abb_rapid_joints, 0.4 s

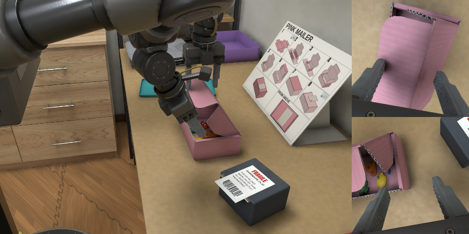R joints 109 19 -121 127 -60 -31 16, 515 -128 156, 51 13 -85, 0 -99 -15, 60. L joints 109 -1 -120 75 -66 26 75, 583 45 174, 0 0 -100, 100 -3 0, 70. Torso joints 715. Base. Camera 306 -772 585, 20 83 -52, 97 -24 0
T_ROB_R: MoveAbsJ [109.3,18.8,-120.6,127.1,-60.0,-31.1,16.1], vmax, fine, tool0;
T_ROB_R: g_MoveTo 60.3;
T_ROB_L: MoveAbsJ [108.6,-0.9,-119.7,74.8,-65.5,25.8,74.5], vmax, fine, tool0;
T_ROB_L: g_MoveTo 69.5;
Set_torso [714.9];
Set_base [0.0,0.0,0.0];

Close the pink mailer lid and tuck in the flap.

T_ROB_R: MoveAbsJ [103.0,26.8,-117.0,95.5,-48.4,5.3,-18.1], vmax, fine, tool0;
T_ROB_L: MoveAbsJ [106.9,-0.1,-120.6,78.4,-62.9,22.7,77.5], vmax, fine, tool0;
T_ROB_L: g_MoveTo 69.6;
Set_base [-0.1,0.0,0.0];
